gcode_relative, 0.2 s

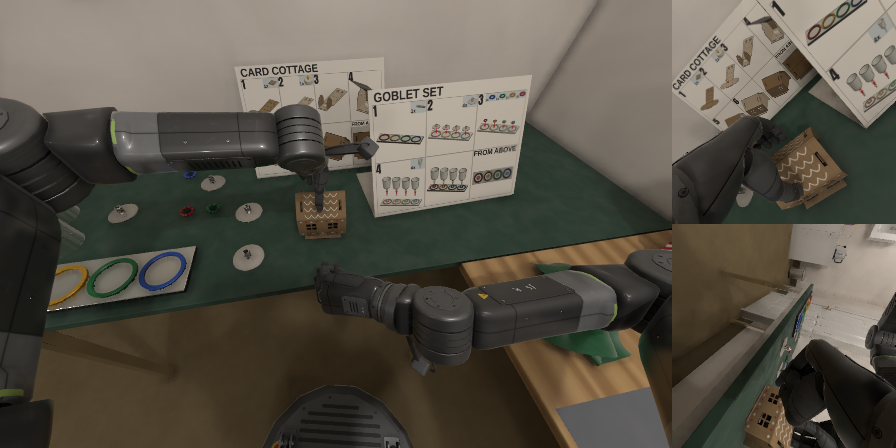R 385 25 52, 83 25 -49, -32 95 -5, 0, tips 21 44 80, 17 48 125, 6 43 74, -10 40 66, -22 39 59. L 565 65 104, 0 0 -100, -100 -6 0, 71, tips 15 -4 125, 21 -90 125, 4 -90 125, -12 -90 122, -27 -92 108. Base. Head 3 40. Camera 163 4 473, 64 4 -77, 5 -100 -1

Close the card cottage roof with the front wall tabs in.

T2 G91 G1 X0.8 Y-3.5 Z-7.0 A0.1 B-0.4 C1.4 S70.8
